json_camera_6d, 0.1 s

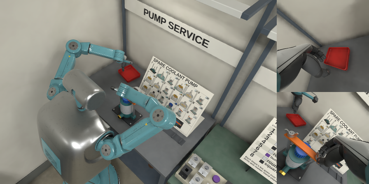R -27 47 1312, -6 61 79, 67 -56 49, 11, tips 15 31 124, 24 58 125, 7 57 124. L -110 -184 1585, -2 65 76, -7 76 -65, 38, tips 15 -20 124, 23 -74 125, 6 -73 125. Base. Camera 1240, 3 -65 -76
{"right": {"position": [-0.027, 0.047, 1.312], "rotation": [-0.740, -0.558, 0.376, 0.670, -0.559, 0.490], "gripper": 0.011, "thumb": [0.015, 0.031, 0.124], "index": [0.024, 0.058, 0.125], "middle": [0.007, 0.057, 0.124]}, "left": {"position": [-0.110, -0.184, 1.585], "rotation": [0.997, 0.067, -0.026, -0.068, 0.757, -0.650], "gripper": 0.038, "thumb": [0.015, -0.020, 0.124], "index": [0.023, -0.074, 0.125], "middle": [0.006, -0.073, 0.125]}, "base": [0.000, 0.000, 0.000]}

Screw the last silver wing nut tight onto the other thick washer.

{"right": {"position": [-0.026, 0.046, 1.311], "rotation": [-0.741, -0.559, 0.373, 0.669, -0.557, 0.493], "gripper": 0.013, "thumb": [0.014, 0.030, 0.124], "index": [0.024, 0.060, 0.125], "middle": [0.007, 0.059, 0.124]}, "left": {"position": [-0.110, -0.184, 1.585], "rotation": [0.997, 0.067, -0.026, -0.068, 0.757, -0.650], "gripper": 0.039, "thumb": [0.015, -0.020, 0.124], "index": [0.024, -0.074, 0.125], "middle": [0.006, -0.073, 0.125]}, "base": [0.000, 0.000, 0.000]}
